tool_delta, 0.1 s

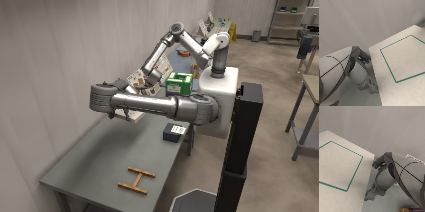R -138 739 1303, -6 99 -11, -82 1 57, 95, tips 10 -3 134, 23 109 135, 7 107 135, -11 105 132. L -241 738 1098, 5 99 11, 93 -1 -37, 91, tips 10 0 134, 23 -110 135, 6 -105 135, -12 -105 132. Base. Camera 986, 0 51 86, 100 0 0

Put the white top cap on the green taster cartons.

R470493462500499502497t500502500i501498501m500500500r500500500 L540514473500500501499t499499500i502500500m500500500r500500500 B500500500
